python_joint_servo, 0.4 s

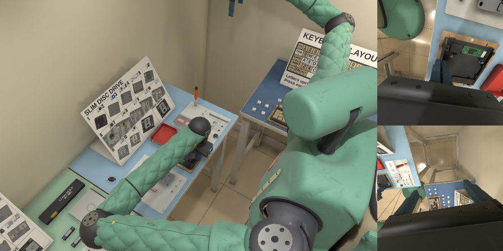R joints -27 88 54 105 95 -116 14, 543 -718 1226, 0 0 -100, 0 -100 0, 110. L joints 69 14 -93 122 -113 93 10, 458 -155 834, 1 -1 -100, 99 -13 1, 2. Torso joints 671. Camera 174 535 1978, 27 -57 -78, -90 -44 0
right.servo_j([-0.472, 1.527, 0.940, 1.827, 1.651, -2.028, 0.246])
right.gripper.move(0.110)
left.servo_j([1.202, 0.246, -1.625, 2.128, -1.971, 1.630, 0.178])
left.gripper.move(0.002)
torso.move(0.671)

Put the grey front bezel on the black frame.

left.servo_j([1.198, 0.247, -1.627, 2.126, -1.974, 1.629, 0.185])
left.gripper.move(0.003)
